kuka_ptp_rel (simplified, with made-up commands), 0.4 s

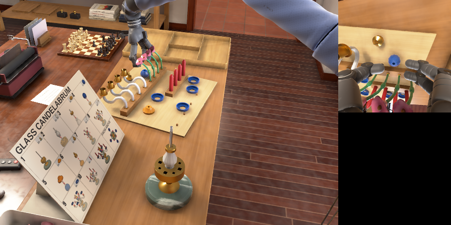R joints -38 118 -38 54 -27 71 -132, 389 -1107 74, -9 24 -97, -76 -64 -9, 46, tips 0 -35 158, 15 33 160, -15 33 160. Torso joints 581. Base. Camera 961 223 861, -38 -71 -59, -89 46 3

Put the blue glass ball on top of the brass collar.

PTP_REL {A1 -0.84, A2 -0.19, A3 0.05, A4 -0.35, A5 1.44, A6 1.22, A7 -1.32}
